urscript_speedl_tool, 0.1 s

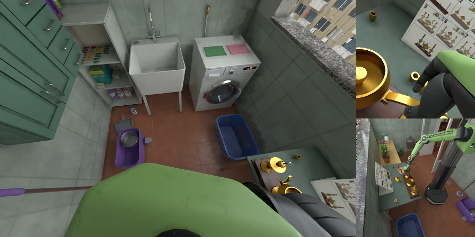R 663 745 -181, -17 98 6, 95 15 29, 15, tips 15 26 124, 15 68 125, 6 44 75, -10 40 66. Base. Camera 963, 0 88 48, 100 0 0

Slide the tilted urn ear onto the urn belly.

speedl(in_tool([-0.005, 0.002, 0.052, -0.12, 0.03, -0.04]), a=5)
rq_move(216)
set_thumb([0.000, 0.000, 0.000])
set_index([0.000, 0.000, 0.000])
set_middle([0.000, 0.000, 0.000])
set_ring([0.000, 0.000, 0.000])
set_base([0.000, 0.000, 0.00])
